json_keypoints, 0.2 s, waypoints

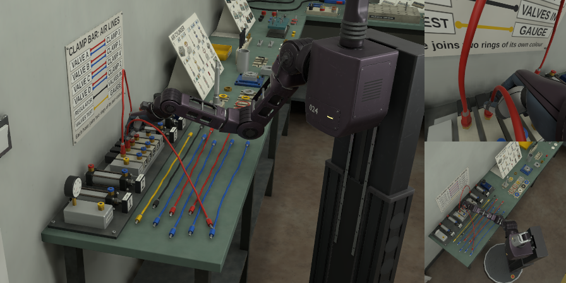R 426 -537 101, 52 -2 -85, 0 -100 2, 0, tips 19 32 104, 14 46 104, 5 38 53, -8 36 47, -18 35 42. Base. Camera 1131 990 924, -50 -74 -45, -84 55 3
{"arm": {"points": [363.4, -535.4, 203.6, 425.7, -527.2, 100.8, 425.8, -547.2, 101.3], "thumb": [18.8, 32.4, 104.0], "index": [14.1, 45.6, 103.7], "middle": [5.5, 38.1, 52.6], "ring": [-8.3, 35.9, 46.7], "little": [-18.4, 34.9, 42.5]}, "base": [0.0, 0.0, 0.000]}

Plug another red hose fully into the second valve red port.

{"arm": {"points": [364.6, -536.2, 191.1, 424.8, -526.3, 87.2, 424.9, -546.3, 87.3], "thumb": [16.9, 59.3, 90.6], "index": [18.8, 23.3, 91.9], "middle": [5.4, 37.3, 53.2], "ring": [-8.4, 35.8, 46.7], "little": [-17.8, 34.2, 43.2]}, "base": [0.1, 0.2, 0.000]}
